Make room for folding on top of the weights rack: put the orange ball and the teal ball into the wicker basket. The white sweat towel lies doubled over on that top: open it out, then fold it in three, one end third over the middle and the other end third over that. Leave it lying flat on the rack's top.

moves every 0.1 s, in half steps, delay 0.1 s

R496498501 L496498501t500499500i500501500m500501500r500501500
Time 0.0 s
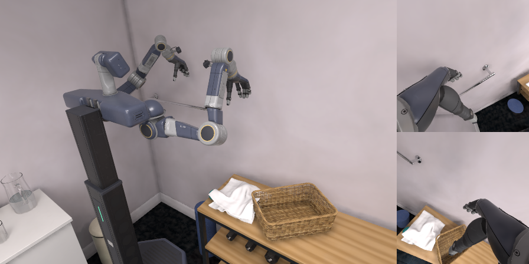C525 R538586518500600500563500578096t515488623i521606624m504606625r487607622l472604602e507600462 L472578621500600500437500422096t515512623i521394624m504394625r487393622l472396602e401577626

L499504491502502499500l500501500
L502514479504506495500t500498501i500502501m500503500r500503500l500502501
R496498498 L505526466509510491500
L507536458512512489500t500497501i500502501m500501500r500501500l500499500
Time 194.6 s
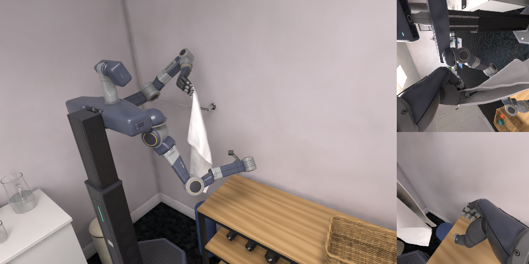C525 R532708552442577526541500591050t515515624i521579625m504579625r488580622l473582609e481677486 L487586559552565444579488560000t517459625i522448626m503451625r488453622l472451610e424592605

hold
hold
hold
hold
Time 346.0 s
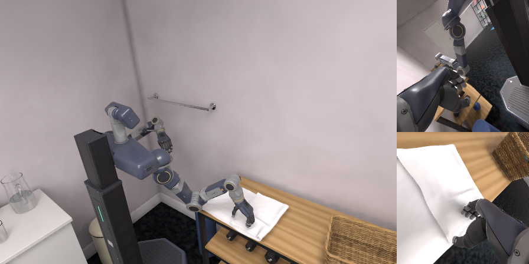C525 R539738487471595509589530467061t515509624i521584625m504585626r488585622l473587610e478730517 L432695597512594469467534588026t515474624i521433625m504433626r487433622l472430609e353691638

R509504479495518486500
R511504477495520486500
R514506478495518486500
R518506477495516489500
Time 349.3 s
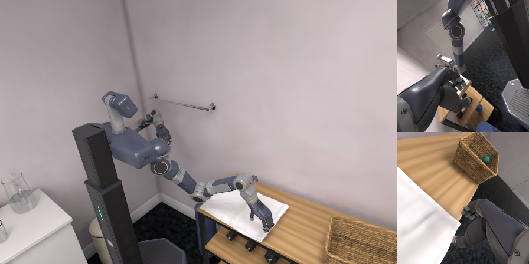C525 R558726468488599508582514445061t515509624i521584625m504585626r488585622l473587610e487711514 L432682598512594468467534588026t515474624i521433625m504433626r487433622l472430609e353677637

hold
R500496500
R504494505499498498500
R511488515499494496500
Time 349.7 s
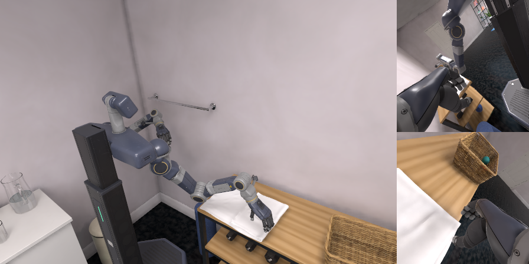C525 R558725469488599507583514445061t515509624i521584625m504585626r488585622l473587610e487711514 L432682597512594469467534588026t515474624i521433625m504433626r487433622l472430609e353677637

R520478525500486493500e504496499
R529468536500480493500e508496494
R535462549499476491500e510494493
R539456561499470488500e511492495
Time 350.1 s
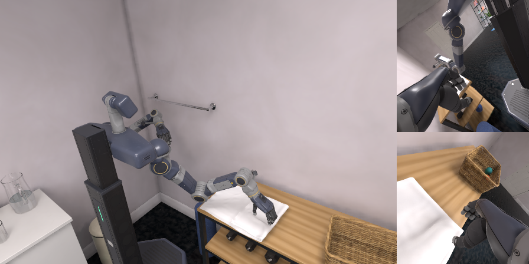C525 R566718478494600505591508460061t515509624i521584626m504585626r488585622l473587610e489710513 L432682597512594469467534588026t515474624i521433625m504433626r487433622l472430609e353677637

R541448574498464487500e513490493
R539442585497458485500e516490491
R536438597494454485500e516488488
R531436608492448486500e519486489
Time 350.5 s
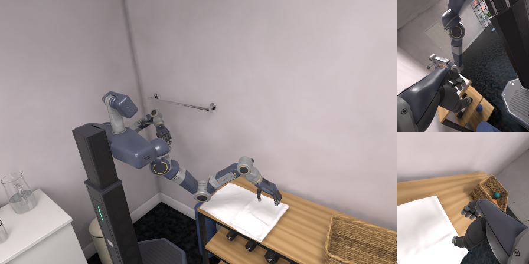C525 R574707495502600501599498487061t515509624i521584626m504585626r488585622l473587610e492707511 L432682597512594469467534588026t515474624i521433625m504433626r487433622l472430609e353677637

R522438615491444487500e519484489
R509442622489442485500e519484486
R497450628486440488500e520482483
R484458631484438492500e523480484
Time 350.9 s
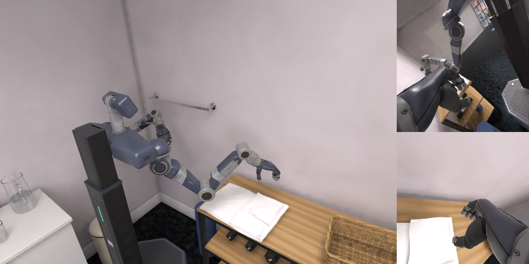C525 R577695522513599494594490531061t515509624i521584626m504585626r488585622l473587610e497704508 L432682597512594469467534588026t515474624i521433625m504433626r487433622l472430609e353677637

R471470627483436493500e523478484
R458482622479434495500e521478482
R446496613477434499500e523474481
R438510602477436502500e522474479
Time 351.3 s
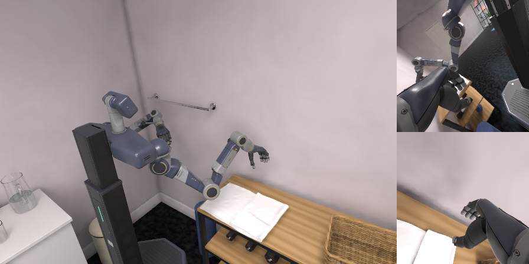C525 R569691548521597486568496573061t515509624i521584626m504585626r488585622l473587610e502698504 L432682597512594469467534588026t515474624i521433625m504433626r487433622l472430609e353677637

R432524587475438503500e520474480
R427534570473442507500e520472480
R424540555473444510500e520470480
R425546540471446511500e519470481
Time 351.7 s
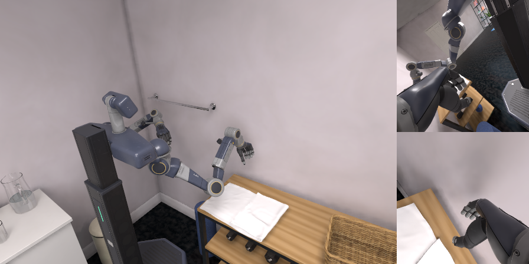C525 R551699565526593475524519595061t515509624i521584626m504585626r488585622l473587610e506692500 L432682597512594469467534588026t515474624i521433625m504433626r487433622l472430609e353677637

R429550524472450513500e518470484
R432548512473454514500e517470485
R437546501475458513500e517470485
R442544495478462514500e515470487
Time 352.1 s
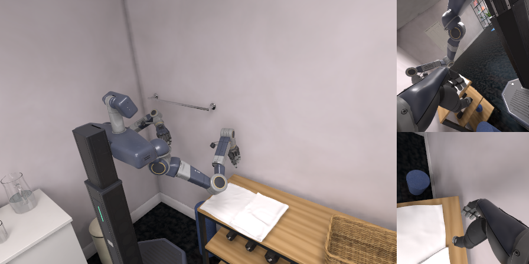C525 R537710567528589464489540591061t515509624i521584626m504585626r488585622l473587610e510686496 L432682597512594469467534588026t515474624i521433625m504433626r487433622l472430609e353677638

R447540489478466514500e512472489
R454534484481470514500e511472492
R460530482484474512500e509476491
R469526481485480511500e508480494
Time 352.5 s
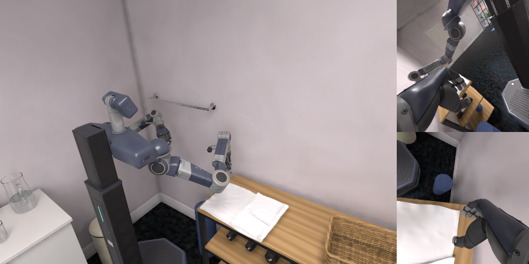C525 R528717563529586458466550579061t515509624i521584626m504585626r488585622l473587610e512680493 L432682597512594468467534588026t515474624i521433625m504433626r487433622l472430609e353677637

R474520482488484511500e506484495
R479514485491488509500
R486508491494492505500e502492499
R491504494
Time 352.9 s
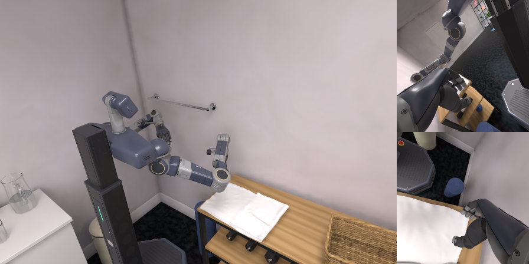C525 R525720561528585455457553573061t515509624i521584626m504585626r488585622l473587610e513678493 L432682597512594469467534588026t515474624i521433625m504433626r487433622l472430609e353677637

hold
R499500498
hold
hold
R499502506500498500500i500501500m500501500r500501500l500501500 L506506491499496498500t500501500i500499500m500499499r500498500l500499500
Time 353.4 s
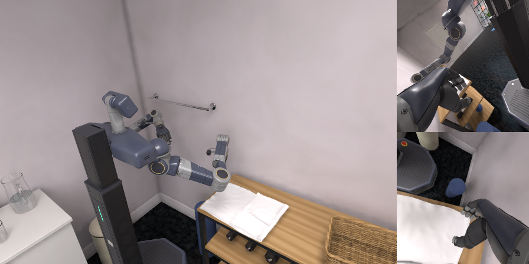C525 R524720560528585454457553573061t515509624i521584626m504585626r488585622l473587610e513677492 L432682597512594468467534588026t515474624i521433625m504433626r487433622l472430609e353677637

R498506511t500498500i500502500m500502500r500502500l500502500 L514516482496492498500t500502500i500497500m500497499r500497500l500498500
R496508515500498500500 L518522477493490497500m500497500
R496510518499496498500t500497500i500503500m500502500r500502500l500502499 L520524473492490496500t500503500i500497500m500497500r500497500l500497500
R496510518499496498500i500502500r500502500 L522528469494490495500
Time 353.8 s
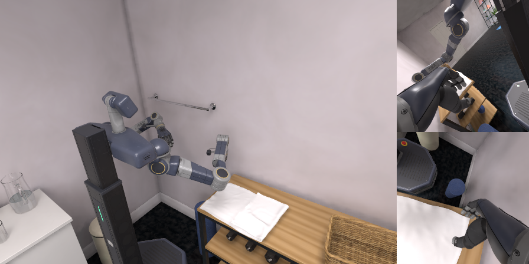C525 R524723564529584455455554571065t515507625i521587626m504587626r488587622l473588609e513678496 L437687592517592465461539584032t515477624i521429625m504430625r487429622l472427609e353682635

R497510517499496498500t500497500i500503500m500503500r500503500l500503499 L525530470494488495500t500503500i500497500m500497500r500497500l500497500e498528487
R499512518499496498500 L529532464492486496500
R500512517499496498500t500497500i500503500m500503500r500503500l499505498 L529536462492484496500t500503500i500497500m500497500r500497500l500496500
R499512516497494500500 L530536456491486494500
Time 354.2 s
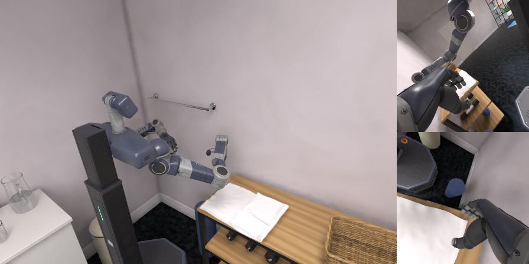C525 R524726568531583454453555569072t515504625i521590626m504590626r488591622l473591609e514678500 L444695584523589462454545577038t515480624i521426625m504426625r487426622l472424609e353690631

R499512516497494500500t500497500i500503500m500503500r500503500l499503499 L533536454491486494500t500504500i500497500m500496500r500496500l500496500
R497514517499494498500 L536540454491484494500e503538473
R499516516499494498500t500496500i500503500m500504500r500503500l499506498 L538546453493484493500t500504500i500497500m500497500r500497500l500497500
R501516514498496497500 L538550447493486493500m500498500
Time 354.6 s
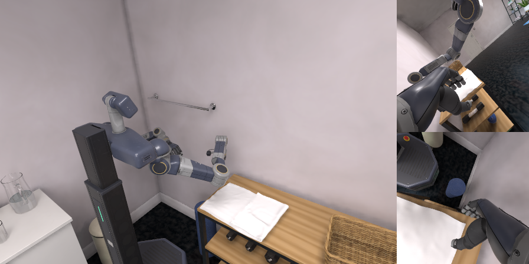C525 R524729572533582454451557566077t515501625i521593626m504593626r488593622l472594607e513678504 L452703575530586459448551569045t515483624i521423625m504423625r487422622l472420609e354699625

R502516513498496497500t500496500i500503500m500503500r500504500l500503499 L541554441494488495500t500503500i500497500m500497500r500497500l501497500
R500518510499494498500t500498500l500502499 L543554434495488494500e520536466
R500518507499494498500 L544554428495488494500t500503500i500497500m500497500r500497500l500497500
R502516506499496498500 L543556427495490494500
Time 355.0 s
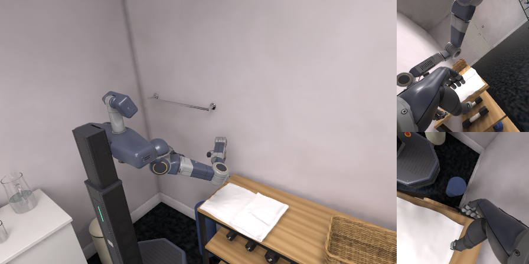C525 R525733574536581454449558563084t515497625i521596626m503596626r488597622l472597606e513679508 L462714561537583458445556562051t515486624i521420625m504420625r487419622l473417609e358707617

R505516504499496498500 L543556427494490495500t500503500i500497500m500497500r500497500l500498500
R505518504e500498510 L543554429494488495500l500498500e528530460
R504520505500498500500 L539552432495488494500t501503500i500497500m500497500r500497500l500497500
R502518506499498498500 L537548441496490495500l500498500
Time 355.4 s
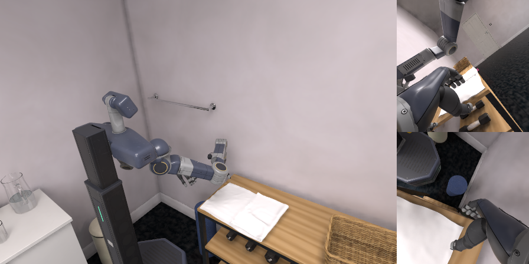C525 R526737575538581454448559562084t515497624i521596626m503596626r488597622l472597606e513679509 L472726545544579458443561555057t515489624i521417625m504417625r487416622l472414609e364715608

R502520506499496498500 L532546449496490495500
R504518505 L529542459t500501500
R502518503500498500500 L527538466498496497500
R501518502499498498500 L526534471
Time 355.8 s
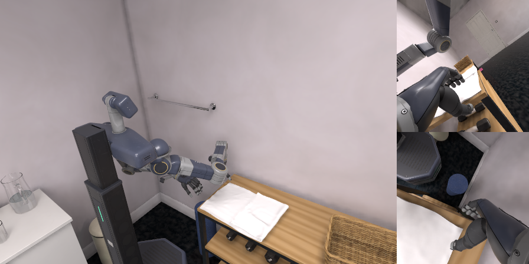C525 R528741576539580454447560560084t515497625i521596626m503596626r488597622l472597606e512681511 L480736536548577458442563551060t515491624i521416625m504415625r487415622l472413609e370718601

R501516502499498498500 L522534472499496498500
R502516503 L518530474
R503516500500498500500 L515526477
R502514499499496498500 L513522483
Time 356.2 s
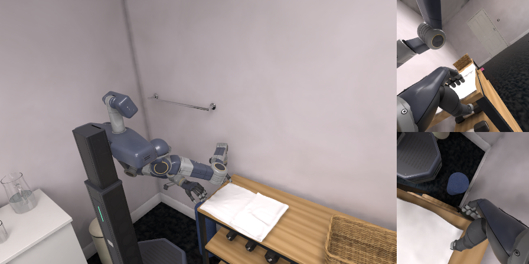C525 R529746577540579454447561559084t515497624i521596626m503596626r488597622l472597606e511682512 L485743530548577459441564550060t515491624i521416625m504415625r487415622l472413609e375719597

R502512499 L511520487499498498500
R502512499 L509516489
R500510497502498499500 L506514491500498497500
R499506498 L502508496502498499500
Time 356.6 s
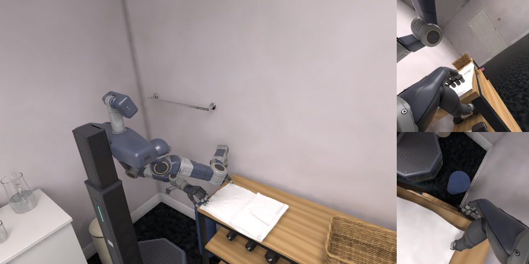C525 R529748577541579455446561558084t515497625i521596626m503596626r488597622l472597606e510683512 L487747528550576459441564549060t515491624i521416625m504415625r487415622l472413609e377720594

L499502498
hold
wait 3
R497496500 L497496500
hold
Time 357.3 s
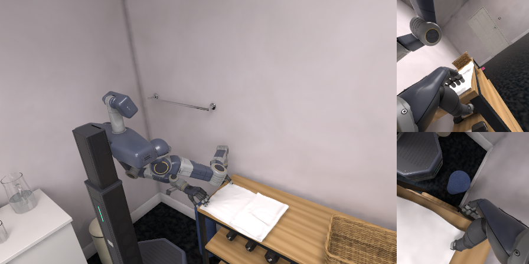C525 R529749577542579455446561558084t515497624i521596626m503596626r488597622l472597606e510683512 L487747528550577459441564549060t515491624i521416625m504415625r487415622l472413609e377720594

hold
hold
R497508500 L499508498
R497518500 L499516498
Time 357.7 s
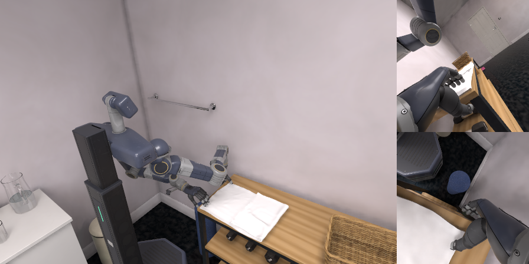C525 R529750577542579455446561558084t515497624i521596626m503596626r488597622l472597606e510684512 L487748527550577460441564549060t515491624i521416625m504415625r487415622l472413609e377720593

R497518500 L499516498
R497512500 L500510500
R497506500 L498506501
R497504500 L497504500
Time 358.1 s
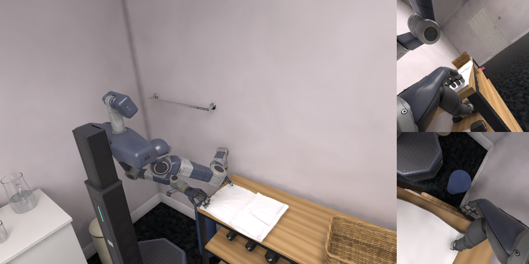C525 R529753577542579455446561558084t515496624i521596626m503596626r488597622l472597606e509685513 L488751528550577460441564549060t515491624i521416625m504415625r487415622l472413609e376721591

R494502502 L496502501
R489500505 L492500503
R485500511 L489498505
R482498513t500503501 L489498508m500501500e488500504
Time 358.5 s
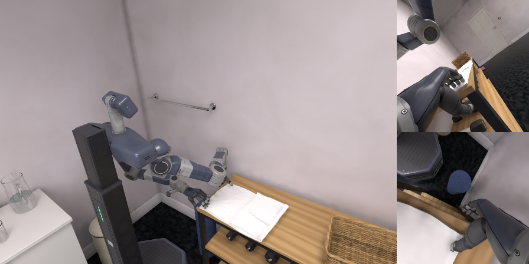C525 R528753578542579455446561558086t515495624i521596626m503596626r488597622l472597606e509685514 L487751528550577460441564549060t515491624i521415625m504415625r487415622l472413609e375722591

R481498514t500504501 L487498509
R477500516t500505501e500494517 L485500511
R479500518 L484500512
R479498518500500500500t501506500 L485500513
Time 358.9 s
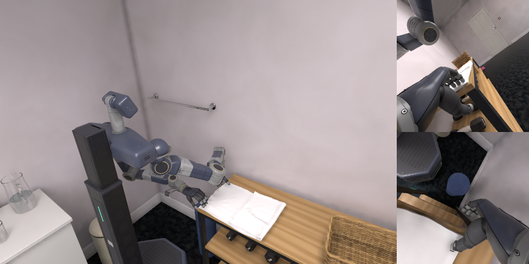C525 R524753581542579455446561558086t515495624i521596626m503596626r488597622l472597606e509685517 L484751530550577460441564549060t515491624i521415625m504415625r487415622l472413609e371722590

R479498515 L485500511
R482500513t501506500 L487498509
R485500511 L490498507
R487500507 L492500506
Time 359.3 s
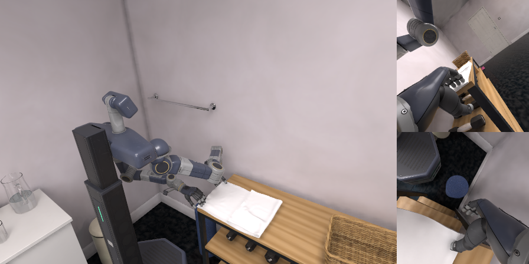C525 R520753584542579455446561558084t515497624i521596626m503596626r488597622l472597606e508685520 L481751533550577459441564549060t515491624i521415625m504415625r487415622l472413609e368723589

Rt500505501
hold
L497498500
hold
Rt500506502
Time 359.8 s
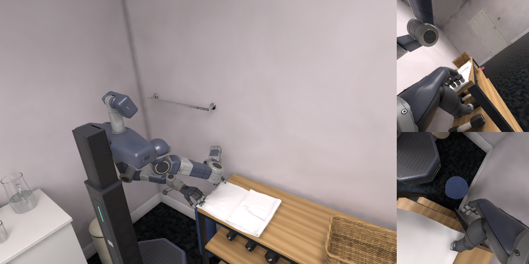C525 R519753585542579455446561558084t515496624i521596626m503596626r488597622l472597606e508685520 L481751533550577460441564549060t515491624i521415625m504415625r487415622l472413609e367723588

Rt500505501i500497500m501497500r500497500 Lt500499500r500503500l500503500
R502496499t500510501i500498500m501499500r500494500l500495502 L502498499t500494500i500504500m500502500r500506500l500506500
R505494494t501500500i500498500m500497500r500498500l500501500 L503496498t500497500m500503500r500503500l500503500
R505494494t500499500i500496500m500495500r500496500l500498501 L503494498t500494500m500502500r500504500l500503500
R505494494r500496500l500494502 L500494497t501486499i500508500m500505500r500504500l500503500
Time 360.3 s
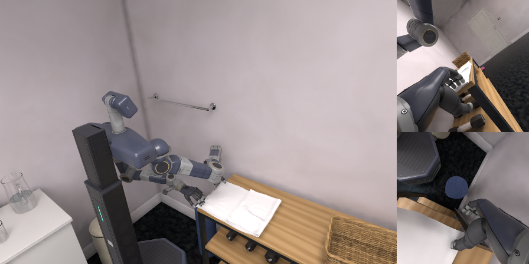C525 R520752584542579455446561558080t515497624i521592626m504592626r488593622l472596607e508685519 L482750533550577459441564549053t515487624i521419625m504418625r487420622l472418609e368723589

R505492494i500496500m500495500 L500494497t499500500i500501500m500502500
R504492495i500496500m500495500r500496500 L499496496t500493499i500506500m500504500r500504500l500505500
R504492495i500496500m500495500r500496500l500495500 L500496497t499502500i500503500m500503500r500502500l500502500
R503492493i500492500m500495500r500496500l500494500 L500494497t500496500m500501500r500503500l500503500
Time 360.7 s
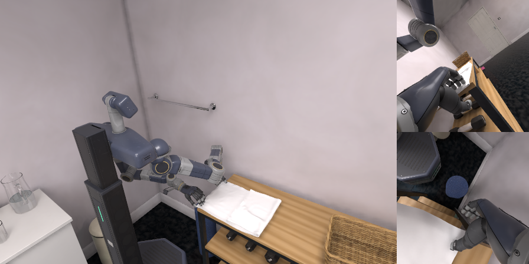C525 R521751583542579455446561558076t515496624i521588626m504586626r488588622l472589609e509684518 L482750532550577459441564549042t515480624i521423625m504421625r487424622l472423609e369723590

R503492493i500496500m500495500r500496500l500495500 L503494498t501487498i500507499m500504499r500503500l500503500
R503494493i500493500m500495500r500492500l500494500 L502496496t500497500i500505500m500505500r500504499l500504500
R502494496m500495500r500495500l500495500 L500496497
R502494496i500495500m500495500r500495500l500494500 L500494497t499503501i500503500m500504500r500504500l500504500
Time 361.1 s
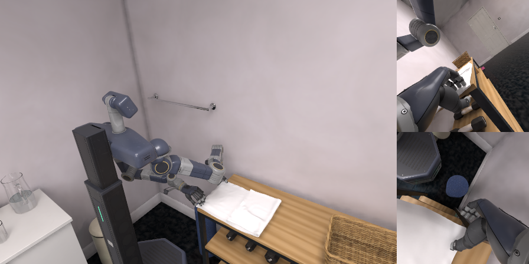C525 R522750582542579455446561558069t515497624i521580626m504580626r488581622l472580609e509684517 L483749532550577460441564549030t516473623i521429625m504426625r487428622l472426609e370722591

R501494494i500495500m500494500r500495500l500495500 L500496497m500505500e507496510
R501494494i500494500m500494500r500495500l500494500 L500496497t500496500i500503500m500501500r500504500l500504500
R504494495i500494500m500494500r500494500l500495500 L500496497t501486496i500507498m500503499r500504500l500504500
R504492495i500494500m500494500r500494500l500495500 L500496497t500497500i500504500m500504500r500504500l500504500
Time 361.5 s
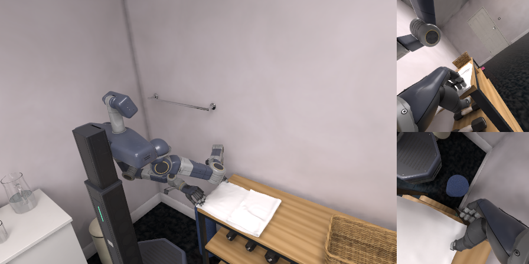C525 R523749581542579455446561558061t515497624i521573626m504573626r488575622l472573609e509684516 L484748531550577459441564549027t515473624i521432625m504430625r487432622l472431609e371722592

R503492493i500494500m500494500r500494500l500495500 L502496499t500500501i500503501
R501494494i500494500m500494500r500494500l500495500 L500494497t499503502m500503501r500504500l501504500
R502494496i500494500m500494500r500494500l500495500 L500494497t500498501i500503500m500504500
R502492496i500494500m500494500r500494500l500495500 L500496497t500496500i500505500m500505500r500504500l500504500
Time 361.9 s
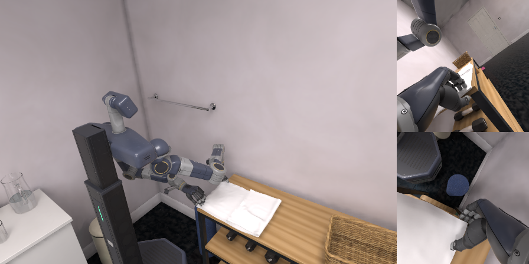C525 R524747580542579455446561558053t515497624i521565626m504564626r488566622l472567609e510683515 L484747530550577460441564549018t515469624i521437626m504435625r487438622l473436609e372721593

R500492497t500502500i500498499m500499499r500492500l500494500 L499494498m500505500
R499492498t500510501i500495499m500498499l500495500 L499492498t501492498i500505499m500502500r500505500l500504500
R497490500t500503500i500496500m500496500l500498500 L499490498t502481493i499510496m500505498r500505500l500505500
R497490500t500503499r500494499l500495500 L499490498t503472488i499515494m500507497
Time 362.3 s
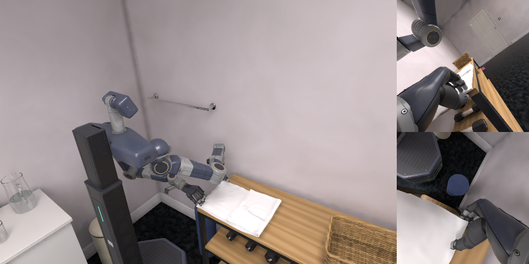C525 R524746580542579455446561558044t515502625i521560625m504561625r488559622l472561609e510683514 L485746530550577459441564549007t516463623i521442625m504439625r487442622l472440609e373721593

R498490497t500502499i500496500m500495500r500494500 L500492500t503477489
R498492497t500505500i500495500m500495500r500495500l500495500 L500492500m500504498
R499494498t500508500i500495500m500495500r500501500l500495500 L499494498t503479489i499515494m500504498r500501500l500501500
Rt500510500i500495500m500500499l500495500 Lt502479490r500502500
